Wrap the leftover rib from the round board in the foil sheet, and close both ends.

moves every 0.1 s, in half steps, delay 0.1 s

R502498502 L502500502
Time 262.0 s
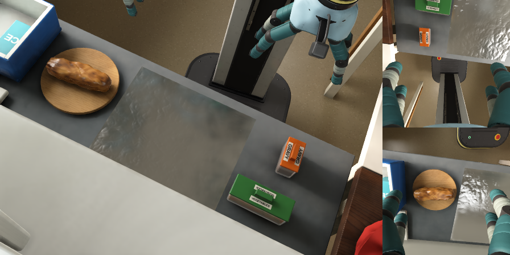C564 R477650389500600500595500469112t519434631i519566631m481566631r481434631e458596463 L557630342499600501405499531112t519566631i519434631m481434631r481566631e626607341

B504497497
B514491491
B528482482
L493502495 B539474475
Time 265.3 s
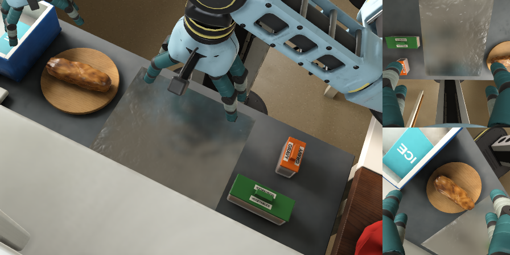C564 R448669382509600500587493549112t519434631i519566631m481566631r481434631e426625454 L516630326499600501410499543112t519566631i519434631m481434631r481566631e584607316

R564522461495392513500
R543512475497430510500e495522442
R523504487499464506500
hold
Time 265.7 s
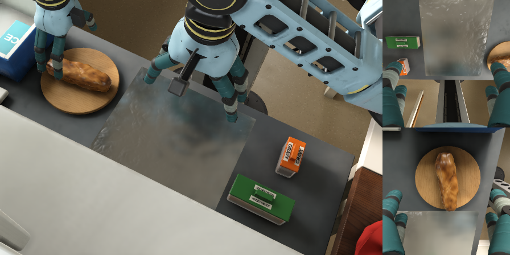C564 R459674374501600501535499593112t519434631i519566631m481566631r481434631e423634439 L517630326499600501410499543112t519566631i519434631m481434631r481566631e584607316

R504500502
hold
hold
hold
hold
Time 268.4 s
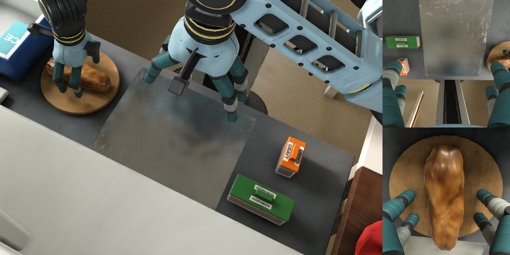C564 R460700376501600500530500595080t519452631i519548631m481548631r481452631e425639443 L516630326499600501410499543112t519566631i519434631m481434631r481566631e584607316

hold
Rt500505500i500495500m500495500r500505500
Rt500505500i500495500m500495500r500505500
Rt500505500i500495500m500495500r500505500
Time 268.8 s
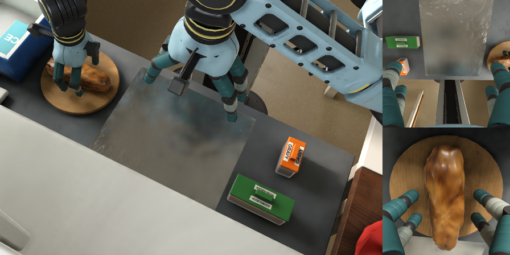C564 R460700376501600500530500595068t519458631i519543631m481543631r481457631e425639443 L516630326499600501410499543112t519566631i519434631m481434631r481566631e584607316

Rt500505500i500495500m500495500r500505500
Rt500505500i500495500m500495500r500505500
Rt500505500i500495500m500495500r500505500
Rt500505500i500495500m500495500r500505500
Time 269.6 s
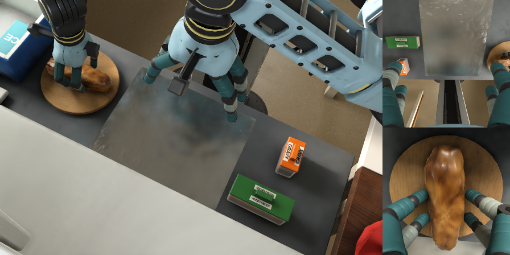C564 R460700376501600500530500595045t519470631i519531631m481532631r481468631e425639443 L516630326499600501410499543112t519566631i519434631m481434631r481566631e584607316

Rt500500499i500495500m500495500r500505500
Rt500499500i500495500m500495500r500505500
Rt500501500i500499500m500499500r500501500
Rt500508499i500492498m500492498r500509498
Rt500513497i500482495m500482495r500518495
Rt500516495i500476492m500476492r500525492
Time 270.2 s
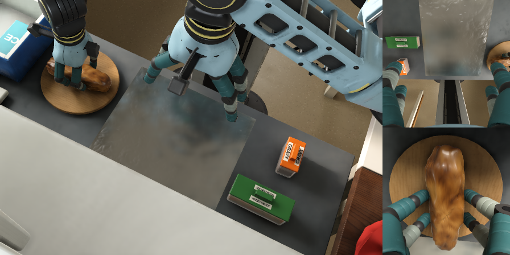C564 R460700376501600500530500595040t519472631i519528631m481528631r481472631e425639443 L516630326499600501410499543112t519566631i519434631m481434631r481566631e584607316

Rr500523492
Rt500514496r500522493
hold
Rr500521493
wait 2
R502490500 L510502503500494500500t500488500i500512500m500512500r500488500
R504480500 L519504504500490500500e520492500
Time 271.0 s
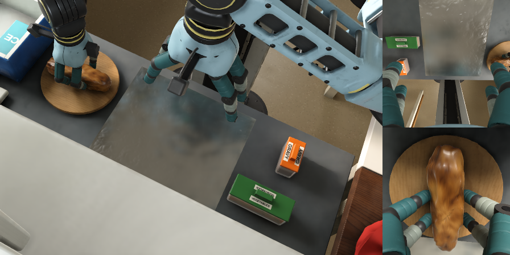C564 R460700376501600500530500595036t519474630i519527631m481527631r481475631e425639443 L517630326499600501409499542110t519563632i519436631m481436631r481564631e584607316

R504470498 L527508507500484500500t500489500i500511500m500511500r500489500e534484500
R506464497 L535510508500478500500t500489499i500510499m500510499r500489499e544478501
R506462497 L539512508500474502500t500489500i500511500m500511500r500489500e553476502
R508462497e496492486 L543516507500470502500t500489500i500511500m500511500r500489500e557476502
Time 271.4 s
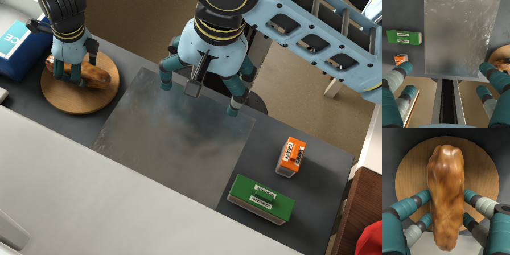C564 R460695376501600500530500595036t519474630i519527631m481526631r481475630e425639442 L521632327499600500405499532080t519547631i519451631m481451631r481549631e591604316

R513468492 L547520507500466500500t500489500i500512500m500512500r500488500e561476505
R519476486 L553526508500462500500t500495500i500510500m500510500r500495500e563478507
R530482477502502500500 L557534508502460500500t500496500i500504500m500504500r500496500e567482508
R538486465 L559540507502456500500t500497500i500503500m500503500r500497500
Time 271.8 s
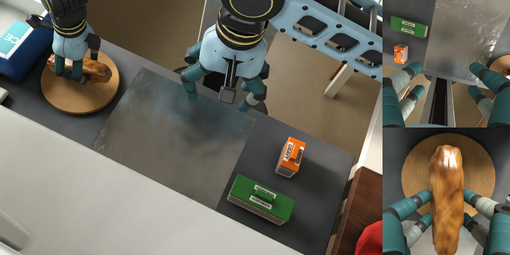C564 R462692374501600500530500595036t519474630i519527631m481526630r481475630e424639440 L528635328499600500401499516060t519538631i519462631m481462631r481540631e599601317

R551488456500504500500 L559544507502454500500t500490499i500512499m500512499r500486499
R560488447500506502500 L559548505500454500500t500498500i500504500m500504500r500496500
R567488438500508502500 L555554506500452500500t500502500i500499500m500499500r500501500
R573490433500508500500 L551558508500452500500r500504500
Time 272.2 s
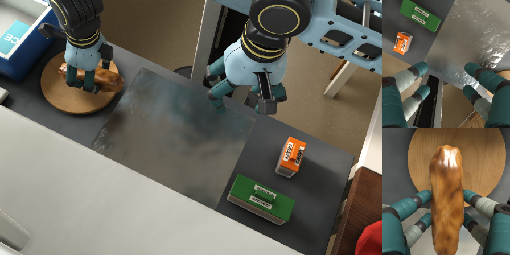C564 R470690367501600501533499595036t519474630i519527631m481526630r481475630e425645429 L537642329498600500400498490048t519533631i519468631m481468631r481532631e610602318

R575492431498506500500e532518392 L542560515502450500500
R575496431498506500500e532504396 L533560520502450500500
R574498427498506500500e534486395 L523560526502450498500
R578500423498508500500 L517562528500450498500
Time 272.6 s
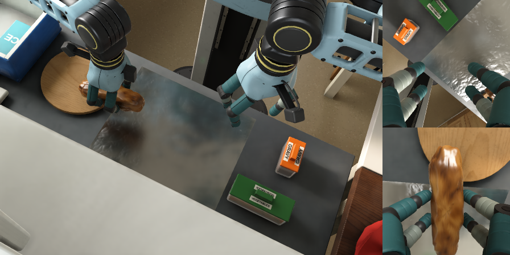C564 R483689354500600501537499593036t519474630i519527631m481526630r481475630e432649407 L544654331498600500409498460055t519536631i519464631m481464631r481536631e618606319

R581504418498508500500 L513564529500450500500
R583508416498508500500 L512564531500450500500
R580516421 L510562533500452500500
R574520427498506498500 L510562533500454500500
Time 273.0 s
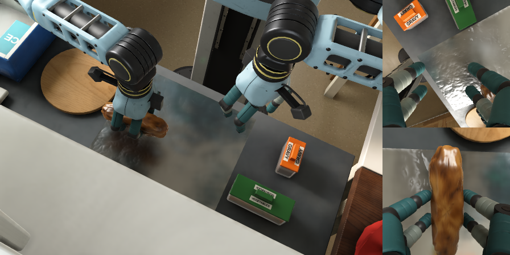C564 R496691340500600501541499591036t519474630i519527630m481526630r481475630e442649391 L546664336499600499423499436056t519536631i519464631m481464631r481536631e619609318

R562522441 L512562533500458500500
R551522452498504498500 L512562535500460502500
R535522468 L514558533500464502500
R520522482 L512554533500466502500
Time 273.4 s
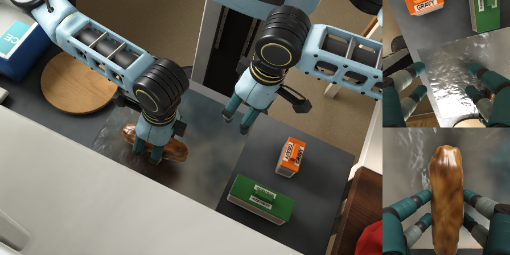C564 R505695331500600501543499590036t519474630i519527630m481526630r481475630e451650383 L548674341499600499440498420056t519536631i519464631m481464631r481536631e619613317

R509528493 L504552532500470500500
R502534500 L496548533500474500500
R500536502 L489542531500480500500
R500532502 L487534528500484500500
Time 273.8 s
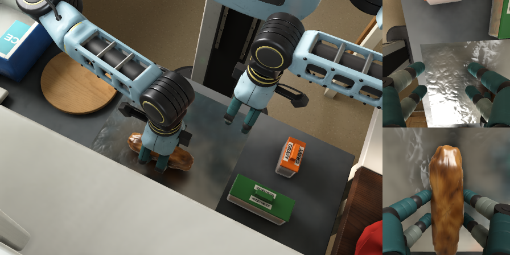C564 R507699330501600501543499590036t519474630i519527630m481526630r481475630e453651383 L548682345499600498452498412056t519536631i519464631m481464631r481536631e618615316

R500520502 L492522519
R498514502
hold
L498500504
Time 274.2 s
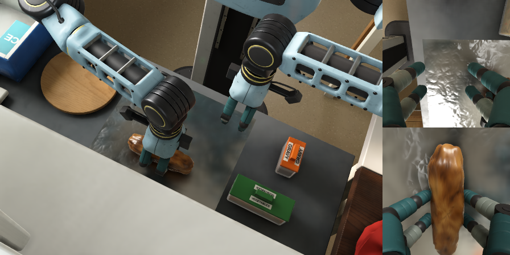C564 R507702330500600500543500590036t519474630i519527630m481526630r481475630e453653383 L547686348499600498457498410056t519536631i519464631m481464631r481536631e614617315

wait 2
R498500504t500506498i500489497m500489497r500511497 Lt500502500i500498500m500498500r500502500
R500498502t500501500i500501500m500501500r500499500
Rt500498500i500502500m500502500r500498500
R500494504t500496500i500504500m500504500r500496500
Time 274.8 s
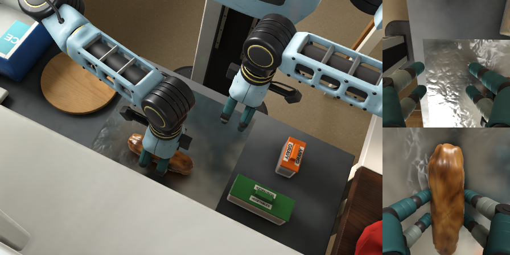C564 R507702330500600501543500590038t519473630i519528630m481527631r481474631e453653383 L547686348499600499457498410058t519537631i519463631m481463631r481537631e613617315

R498480504t500490500i500509500m500509500r500490500 L498502504
R499462506t500489501i500510501m500510500r500489500 L497506506
R498446504t500493501i500507501m500507500r500492500 L495512509
R501440506i500503500 L493518509
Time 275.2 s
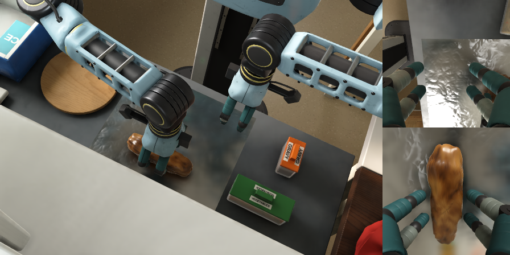C564 R507700330501600500543499590055t519464630i519535630m481535631r481465631e453652383 L546686349499600499457498410059t519538631i519463631m481463631r481538631e613617315

R498448518r500499500 L493522511
R494464539e473474509 L491526513
R489476578e453476529 L488526515
R486486610 L484528516
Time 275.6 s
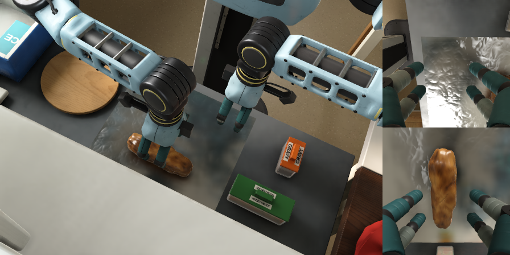C564 R506692333501600500543500590061t519461631i519538631m481538631r481462631e451649383 L545689350499600499457498410059t519538631i519463631m481463631r481538631e610619314

R486494626 L482532518
R490504624 L484534518
R495518613 L486536516
R499534601 L487538513
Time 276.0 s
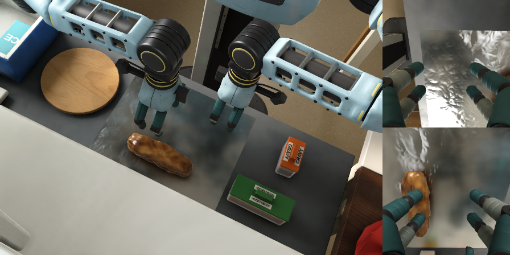C564 R504690350501600499543501590061t519461631i519538631m481538631r481462631e442648391 L543694352499600498457498410059t519538631i519463631m481463631r481538631e605622313

R504546590 L487536512
R507554580 L489534511
R507552566 L493528509
R506544552 L495524507
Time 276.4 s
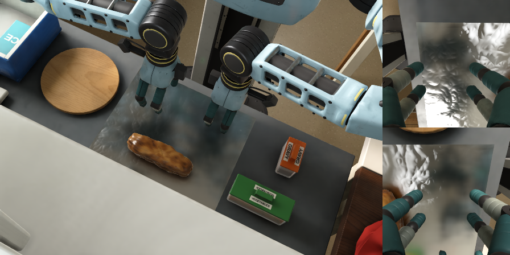C564 R504698367501600499543500590061t519461631i519538631m481538631r481462631e437652401 L540701354500600499457498410059t519538631i519463631m481463631r481538631e600626313

R506528534
L498508502
hold
hold
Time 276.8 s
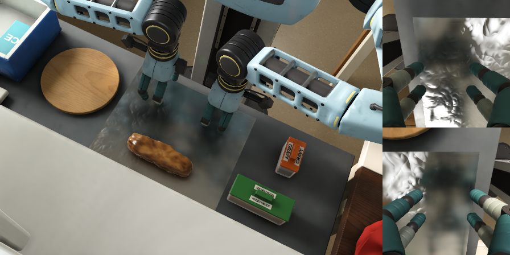C564 R505702372501600500543500590061t519461631i519538631m481538631r481462631e437654403 L540704355499600498457498410059t519538631i519463631m481463631r481538631e599627313

R500500502
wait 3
R498500500 L502498502
hold
hold
R500500502
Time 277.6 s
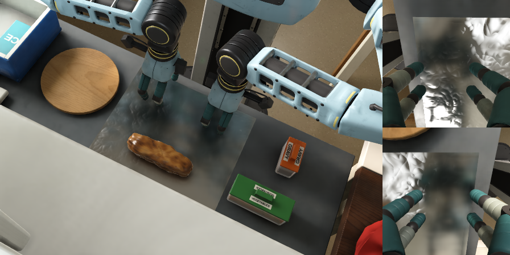C564 R505702372501600500543499590061t519461631i519538631m481538631r481462631e436654404 L540704355499600499457498410059t519538631i519463631m481463631r481538631e599627313

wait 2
R502504502 L500502502
R502508500 L500508502
R502512500 L500512502
R502514500 L500516500
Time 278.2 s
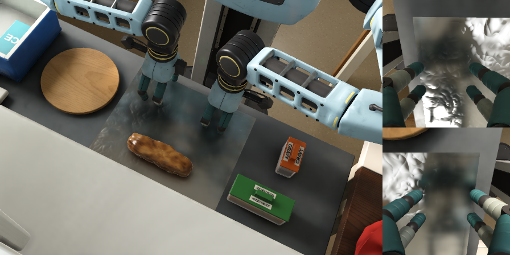C564 R505704372501600500543499590061t519461631i519538631m481538631r481462631e437654404 L540705355499600499457498410059t519538631i519463631m481463631r481538631e599628313

R500514502 L500514500
R500512502 L502512500
R500508500 L502508500
hold
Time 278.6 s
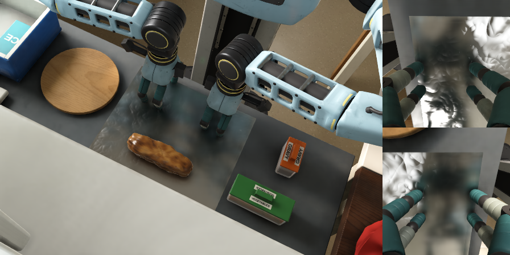C564 R505706372501600500543499590061t519461631i519538631m481538631r481462631e437655404 L540707355499600499457498410059t519538631i519463631m481463631r481538631e599629313

hold
hold
hold
hold
Rt500501500
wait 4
R502502502 L500502502
R502504502 L500504502
hold
Rt500500501
Li500499500m500499500
Ri500500501
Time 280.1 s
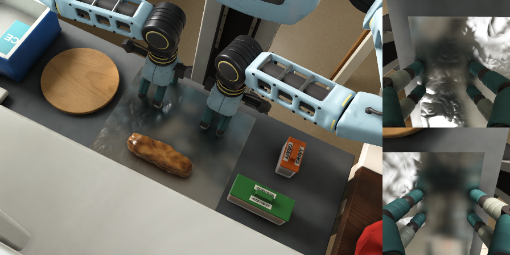C564 R505706372500600500543500590060t519462631i519538631m481538631r481462631e437655404 L540707355499600499457499410059t519538631i519463631m481463631r481538631e599629313

L500502502500498500500
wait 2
Lr500501500
Rt500505500i500495500m500495501r500505501 Lt500495500i500504500m500504500r500496500
Lt500489499i500516498m500516498r500484498
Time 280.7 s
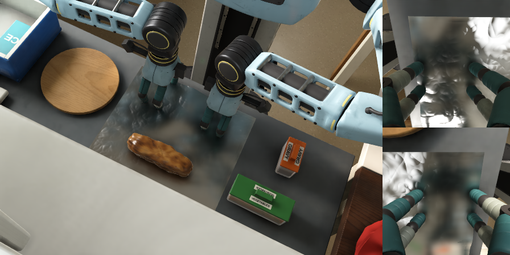C564 R505706371500600500543500590060t519462631i519538631m481537631r481462631e437655404 L540707355499600499458499409058t519537631i519463631m481463631r481537631e599629313

Rm500496500 Lt500479496i500532492m500532492r500468492
Rt500506499i500491499m500491499r500509499 L502502502t500473492i500539485m500540485r500460485
Rt500516496i500476494m500475494r500524494 L502502502t500481495i500525491m500526491r500474491e496494500
Rt500523494i500468490m500467490r500534489 Lt500492499i500507499m500507499r500493499
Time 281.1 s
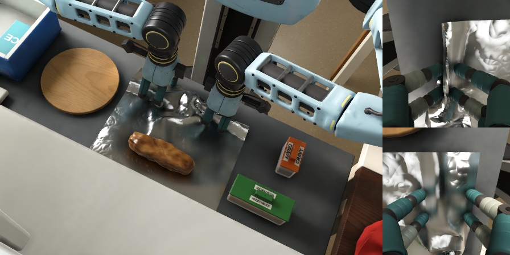C564 R505706371501600500543500590040t519471630i519527630m481526630r481472630e437655404 L540708355499600499458499409000t519512626i519497622m481492624r481508624e599630313

Rt500515497i500479494m500478494r500523494 Lt500500502i500496505m500501502r500499502
Rt500507500i500493499m500492499r500509499 Lt500501503i500494505m500499503r500501503
Rt500501502i500502503m500502503r500499503 Lt500502503i500494505m500497503r500503503
Rt500499502i500505504m500503503r500497503 Lt500511503i500483505m500484504r500515504
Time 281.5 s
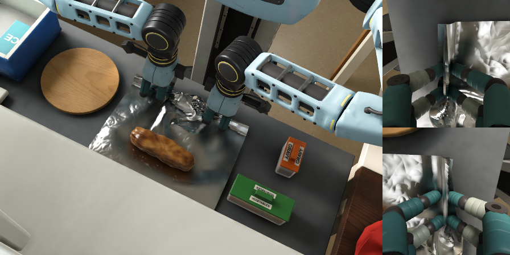C564 R505706372501600500543499590005t519486628i519508625m481508626r481491626e437655404 L540708355500600499458499409003t519512628i519493627m481492627r481509627e599629313

Rt500499502i500504504m500504503 Lt500523503i500475504m500476504r500524504
Ri500504502m500504502r500497502 Lt500526501i500479502m500479502
Rt500499501i500503502m500503502r500497502 Lt500522500i500483501m500484501r500516501
Rt500498501 Lt500508500i500494500m500494500r500506500
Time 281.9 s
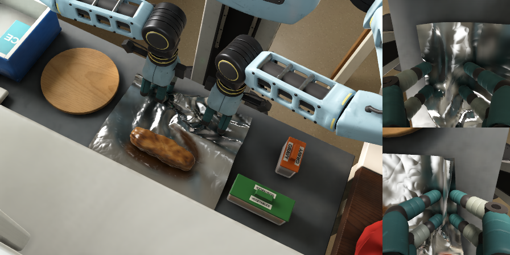C564 R505706372501600500543500590011t519486629i519513629m481512629r481488629e437655404 L540707355499600499458499409052t519537631i519470631m481470631r481528631e599628313

R500502500500502500500t500495501i500505501m500505501r500494501 Lt500497500i500505499m500505499r500495499
Rt500490502i500511502m500512502r500488502 Lt500481498i500524494m500523494r500478494
R500504502t500487502i500514502m500515502r500485502 Lt500472494i500537486m500537486r500464486
R500504502500500500500t500488501i500513501m500514501r500487501 Lt500471491i500537482m500537482r500464482
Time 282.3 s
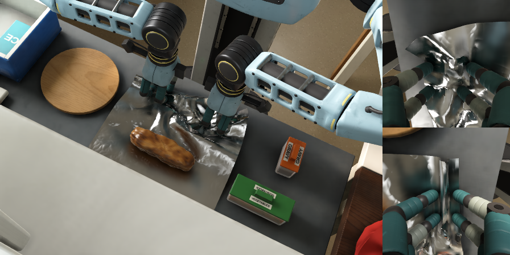C564 R505706371501600500543500590022t519481630i519518630m481518630r481482630e437655404 L540707355499600499458499409031t519528630i519481629m481481628r481518628e599629313

Rt500490501i500511501m500512501r500489501 Lt500482495i500521491m500521491r500479491
Rt500493500i500509500m500509500r500491500 Lt500495500i500503502m500511497r500489497
Rm500507500r500492500 Lt500499502i500498505m500506500r500493500
Ri500505500 Lt500500502i500495505m500504501r500496501
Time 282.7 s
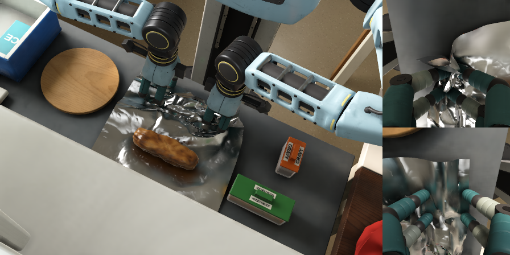C564 R505706372501600500543500590043t519470631i519529631m481529631r481472631e437655404 L540708355499600499458499409000t519514628i519499623m481492627r481507626e599629313

Rt500503500i500495500m500495500r500505500 Lt500501501i500495504m500503501r500497501
Rt500511498i500483497m500484497r500517497 Li500495503m500502501r500499501
Rt500519495i500471491m500472491r500528491 Lt500502501m500501501
Rt500519494i500470489m500471489r500530489 Li500496502m500500501r500500501
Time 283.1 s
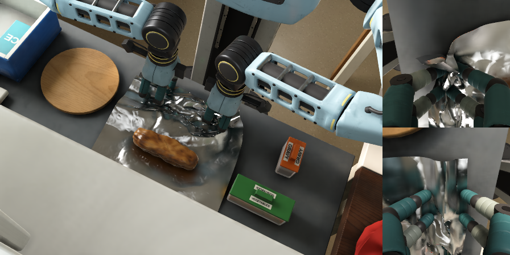C564 R505706372501600500543500590029t519477630i519522630m481522629r481478630e437655404 L540708355499600499458499409005t519515629i519494628m481492629r481507629e599629313

Rt500511498i500485495m500484495r500516495 Lt500502501m500499501r500501501
Rt500502502i500499502m500498502r500502502 Lt500502501i500497502m500498501r500502501
Rt500499502i500505504m500500502r500500502
Rt500496502i500507504m500503502r500497502 Lt500503501i500495501m500495501r500505501
